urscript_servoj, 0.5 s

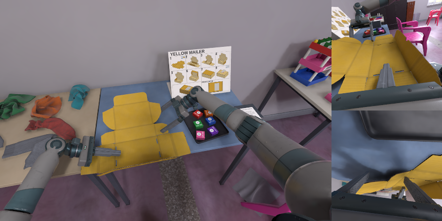R joints 49 24 -52 51 102 -70 93, 707 -112 810, 0 77 -63, -100 0 0, 128. L joints 20 28 -23 81 92 -77 98, 559 131 799, 0 -87 -50, -100 1 -1, 0. Torso joints 789. Base. Camera 131 -18 1514, 67 -14 -73, -21 -98 0
servoj([0.8538, 0.4175, -0.9040, 0.8935, 1.7808, -1.2154, 1.6314]) # right
rq_move(0) # right
servoj([0.3461, 0.4865, -0.3997, 1.4157, 1.5997, -1.3433, 1.7054]) # left
rq_move(255) # left
set_torso([0.789])
set_base([0.000, 0.000, 0.0000])

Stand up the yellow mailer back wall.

servoj([0.7424, 0.5864, -0.8720, 1.3341, 1.8566, -1.1344, 1.8289]) # right
servoj([0.3461, 0.4852, -0.4189, 1.4064, 1.5643, -1.3384, 1.7142]) # left
